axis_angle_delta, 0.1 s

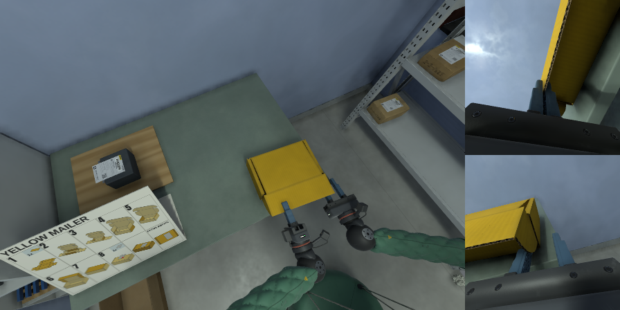R 663 -54 837, 99 -8 -14, -8 -100 0, 36. L 654 149 889, 99 -8 8, 8 -1 -100, 2. Base. Camera 598 350 1655, 37 -13 -92, -40 -91 -3

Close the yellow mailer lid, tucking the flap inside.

right position: 0.0 0.1 0.0
left position: 0.0 0.0 -0.1; rotation: -0.04 0.58 0.82 0.3; gripper: 0.0
base: 0.0 0.0 0.0
